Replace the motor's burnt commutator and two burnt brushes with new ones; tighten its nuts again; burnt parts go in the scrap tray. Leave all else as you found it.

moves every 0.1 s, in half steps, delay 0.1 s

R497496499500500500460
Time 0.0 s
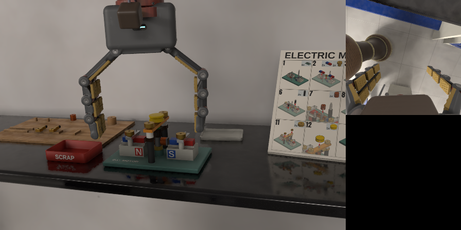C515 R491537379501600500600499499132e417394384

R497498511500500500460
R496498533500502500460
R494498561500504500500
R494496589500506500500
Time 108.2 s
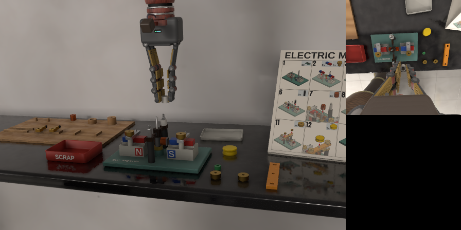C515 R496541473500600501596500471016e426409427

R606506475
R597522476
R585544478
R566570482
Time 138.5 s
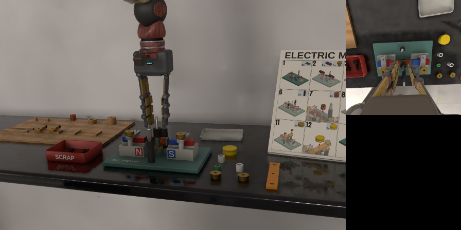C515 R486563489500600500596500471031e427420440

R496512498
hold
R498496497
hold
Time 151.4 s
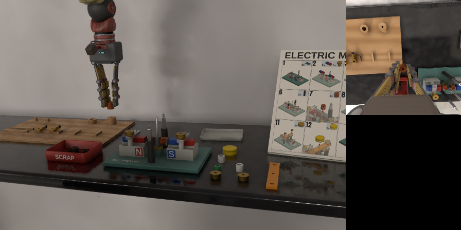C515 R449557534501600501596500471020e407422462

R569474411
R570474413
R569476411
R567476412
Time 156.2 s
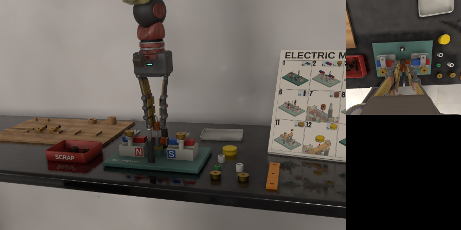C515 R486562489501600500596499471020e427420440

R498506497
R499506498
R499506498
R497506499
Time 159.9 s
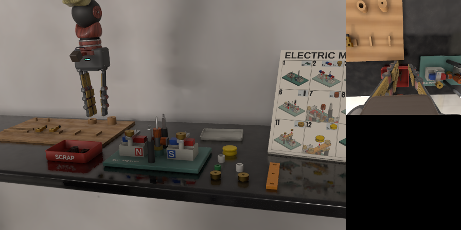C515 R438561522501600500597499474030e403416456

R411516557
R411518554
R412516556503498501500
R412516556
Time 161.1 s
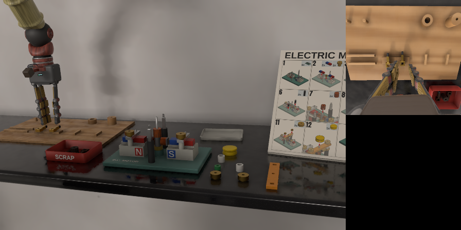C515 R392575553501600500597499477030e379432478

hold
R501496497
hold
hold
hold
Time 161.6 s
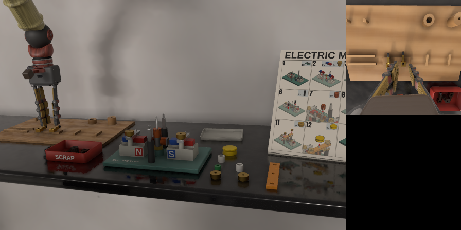C515 R391575553501600500597499477030e379433478

hold
R502496499
R503496498
hold
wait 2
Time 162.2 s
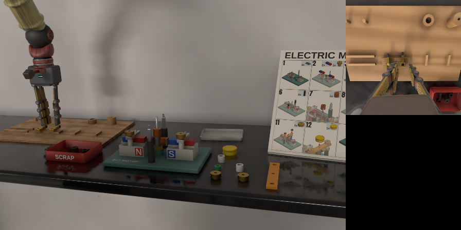C515 R392575553501600500597500477030e379433478

R499508498502504499500
R498520501502508499500
R500526500500506500500
R501520502
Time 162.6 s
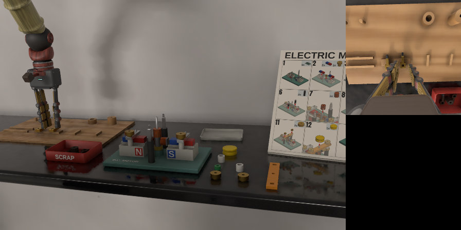C515 R392578554501600501596499473030e379434479

R501510497
hold
hold
hold
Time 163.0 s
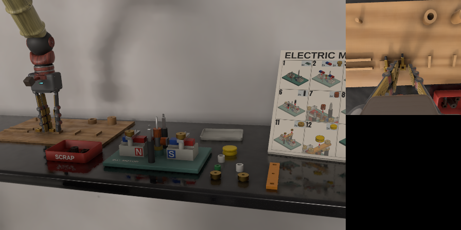C515 R392581554501600501596499473030e379436480

R499496498500500500483
R500498500
hold
hold
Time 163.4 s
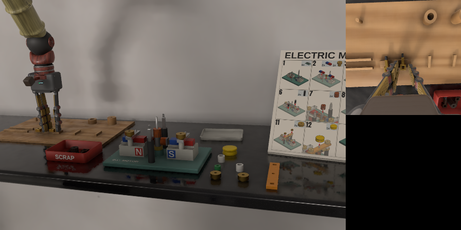C515 R392581554501600500596499473030e379436480

hold
hold
hold
hold
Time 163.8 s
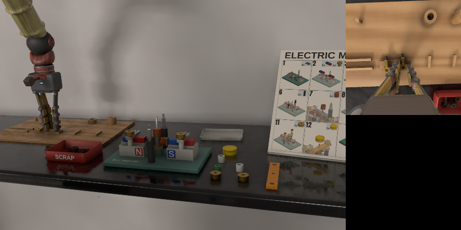C515 R392581554501600501596499473018e380437480

R501492497500500500494
R501470497
R504448495
R520442479
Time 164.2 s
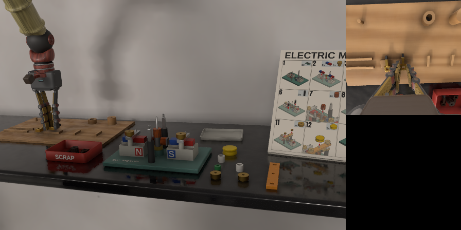C515 R392577554501600501596499473018e379435479

R542454457
R562466443
R574474436
R580478430
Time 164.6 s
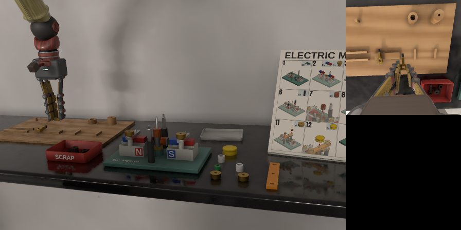C515 R402569545501600501596500473017e383426472

R581476429499502498500
R579476429
R579478429
R579478429
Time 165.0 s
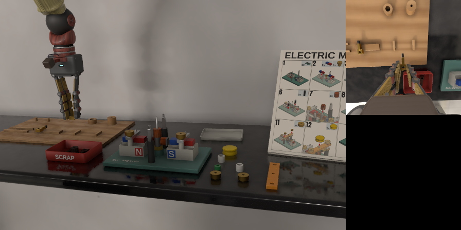C515 R419565530501600501596500472017e392419464

R579476429
R577476430
R577476430
R577478430498502501500
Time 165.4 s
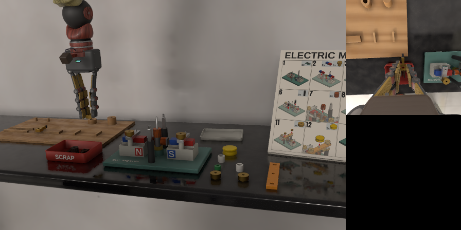C515 R436560516501600501596500472017e400414454

R577478430
R579478429
R579476429
R577474430
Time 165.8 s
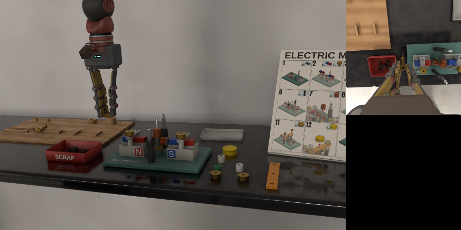C515 R453556501500600501596501472017e408411445

R576476428
R577478430
R575478433
R567482440
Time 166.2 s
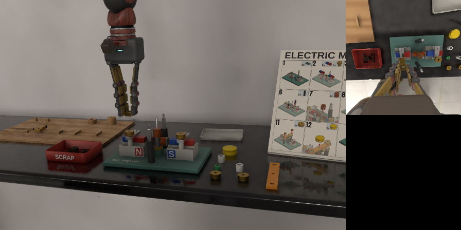C515 R470552486500600501596500472017e415408436

R556490449
R539500463
R524506477
R509510488
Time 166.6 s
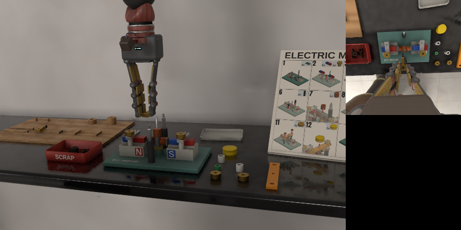C515 R481551477500600501596500472017e421409431

R500510496
R496510498
R496508498
hold
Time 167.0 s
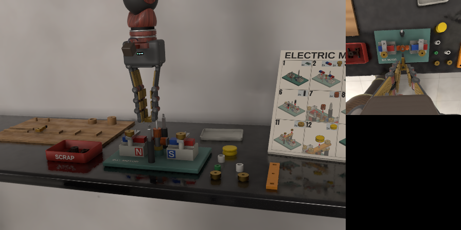C515 R482554476500600500596500472017e423410431

R499498498
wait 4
R496496498
hold
R496496498
hold
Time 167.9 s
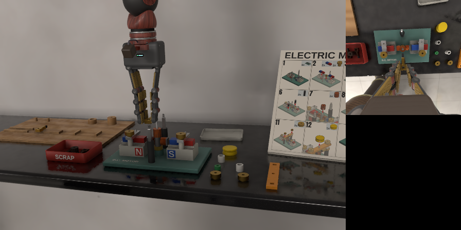C515 R482555476501600500596500472017e423411432

hold
R496498498
R496500498502502499500
R497504499
R499506498
R499506498
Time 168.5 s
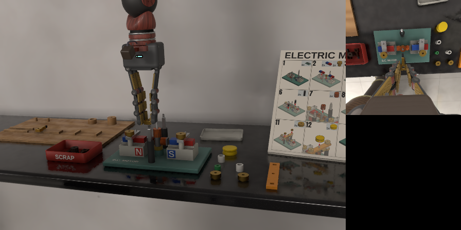C515 R482556476501600501596499471017e423411432

R498506497
R496506498
R496508498
R497508499
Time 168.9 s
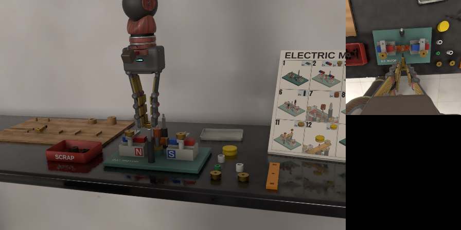C515 R482558476501600501596500471017e424412432

R499506498
R499496498
hold
hold
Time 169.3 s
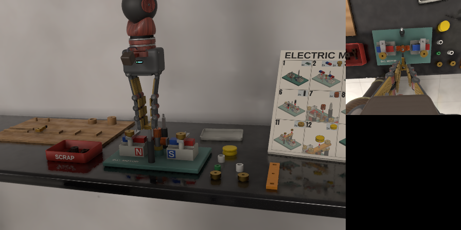C515 R481559476501600501596499471017e424413433

hold
hold
hold
R496486498
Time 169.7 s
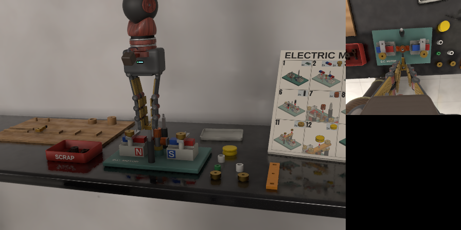C515 R482559476501600501596499471017e424413432

R498478497
R499476498
R498482497
R497488499
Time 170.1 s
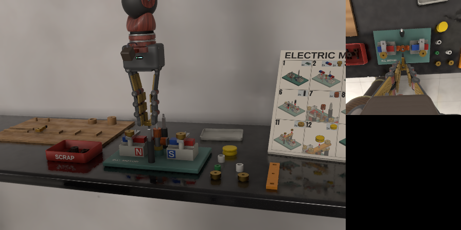C515 R482556476501600501596499471017e423411431

hold
hold
hold
R498496497
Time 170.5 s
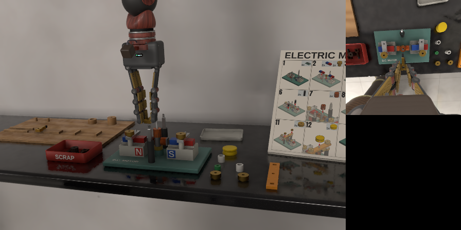C515 R482555476501600501596499471017e423410431

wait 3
R498498497
R498500497500502500500
R498504497
R498506497
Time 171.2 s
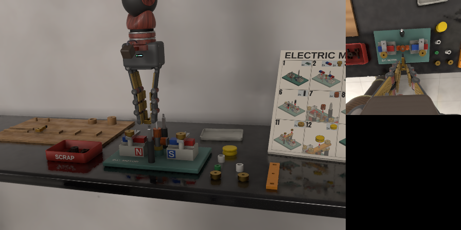C515 R482555476501600501595500470017e423411431

R496508498
R497506499
R497506499
R498506497
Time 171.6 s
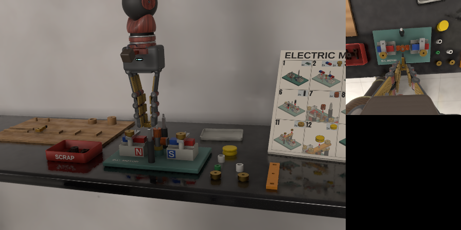C515 R481558476501600501595500470017e424412432

R498508497
R499508498
R499510498
R499496498
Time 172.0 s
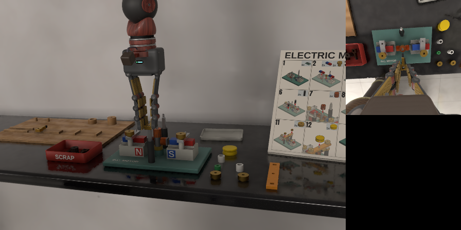C515 R482559476501600501595499470017e424413432

hold
hold
hold
R496496498
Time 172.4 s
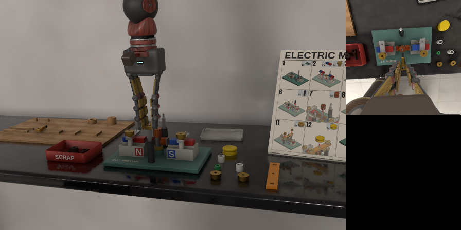C515 R482559476501600501595500470017e424413432

hold
R499494498
R499486498
R499478498
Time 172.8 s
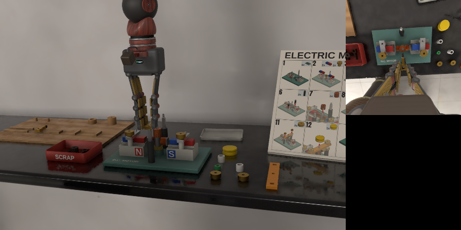C515 R482559476501600501595500470017e424413432

R496476498
R496482498
hold
hold
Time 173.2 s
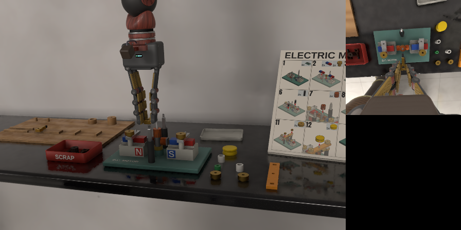C515 R481555476501600501595499470017e423411431

hold
hold
hold
hold
R497498499500502500500
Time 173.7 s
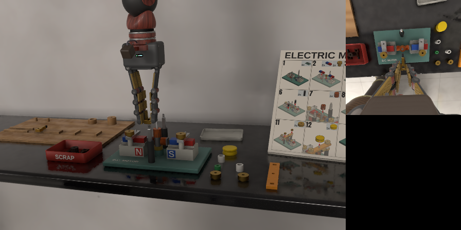C515 R482555476501600501595500470017e423411431

R500500500
R500500500
R499500498
R497504499
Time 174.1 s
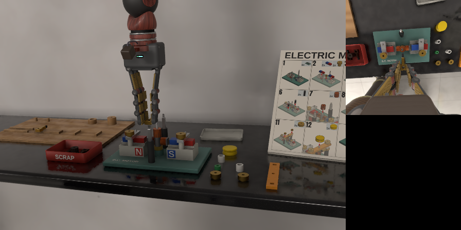C515 R482556476501600501595500469017e423411432

R496506498
R496508498
R499506498
R499506498
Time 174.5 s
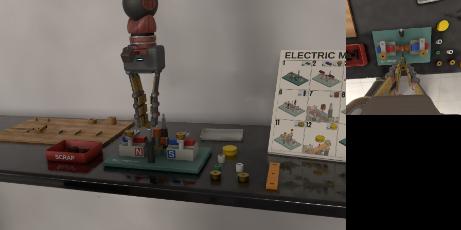C515 R482558476500600501595500469017e424412432

R499506498
R499508498
R497508499
R497508499
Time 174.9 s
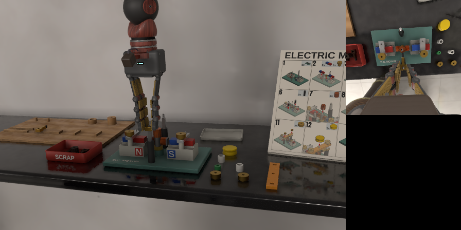C515 R482560476501600501595500469017e425413433

R497506499
R497506499
R497508499
R497508499
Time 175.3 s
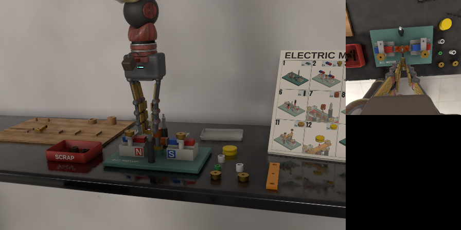C515 R482562476501600500595500469017e425415434

R497508499
R497508499
R497510499
R497512499
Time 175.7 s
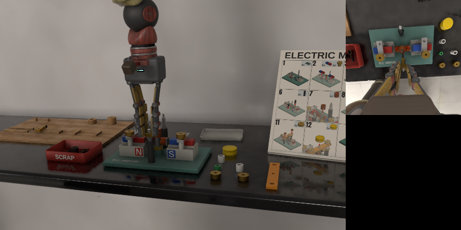C515 R482564476501600501595499469018e426416434

R497496499
hold
hold
hold
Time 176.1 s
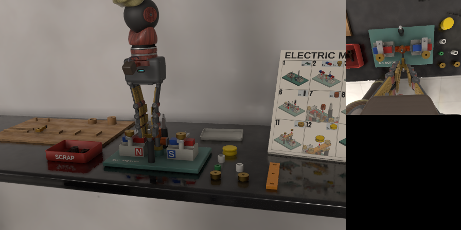C515 R482564476501600500595500469018e426416434

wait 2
R497482499
R497470499
R497458499
R497458499
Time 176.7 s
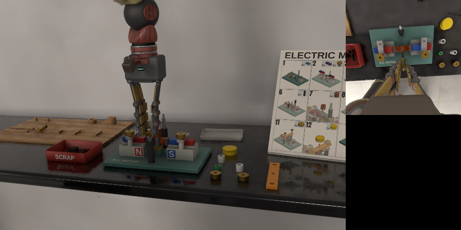C515 R482562476500600500595500469017e425415434

R497464499
R499472498
R499484498
R499492498
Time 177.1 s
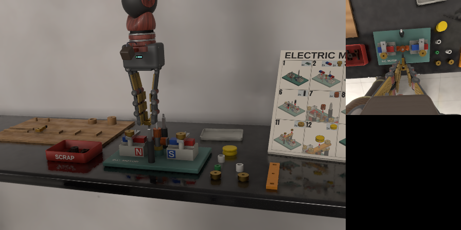C515 R482555476501600501595499469017e423411432

hold
hold
hold
R498494497488498503500
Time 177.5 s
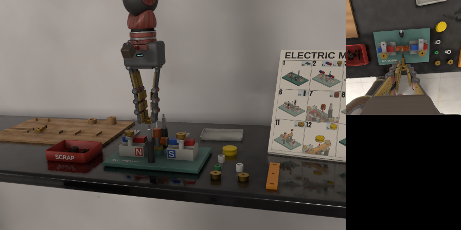C515 R482555476501600501595500469017e423411432

R498494497478496506500
R500496500482498506500
hold
hold
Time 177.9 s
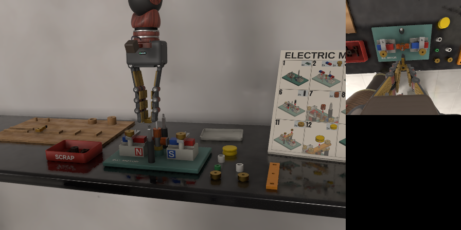C515 R482555477497599490596500470017e424413435

R496494493
hold
hold
hold
